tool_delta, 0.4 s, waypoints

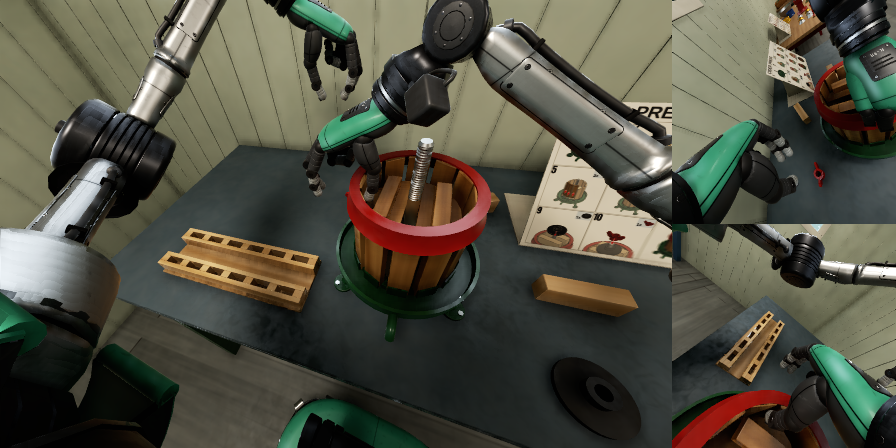R -8 231 286, -6 100 1, -96 -6 27, 66, tips 15 6 125, 24 87 126, 6 88 126, -10 40 66, -22 39 59. L -14 147 473, 0 100 0, -100 0 -3, 26, tips 14 -22 124, 24 -62 125, 7 -62 125, -10 -42 56, -21 -41 51. Base. Camera 469, -6 73 68, 100 9 0

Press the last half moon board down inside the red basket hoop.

R500499510500501500499t500500500i500500500m500500500r500500499l500500500 L500500500500500500501t500500500i500499500m500500500r500500500l500501501 B500500500
